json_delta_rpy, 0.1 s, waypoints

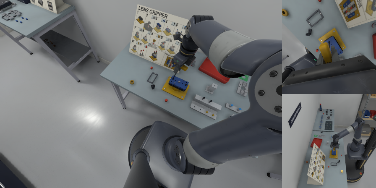R 405 198 164, 0 2 -100, 96 -30 -1, 17. Base. Head 30 64. Camera -6 185 611, 38 22 -90, 50 -87 0

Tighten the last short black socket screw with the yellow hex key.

{"arm": {"position": {"x": -1.0, "y": -0.6, "z": 0.4}, "rotation": {"roll": 0.1, "pitch": 0.1, "yaw": -28.6}, "grip": 0.00}, "base": {"forward": 0.1, "left": -0.6, "turn_left": 0.0}, "head": {"pan": -0.1, "tilt": -0.1}}
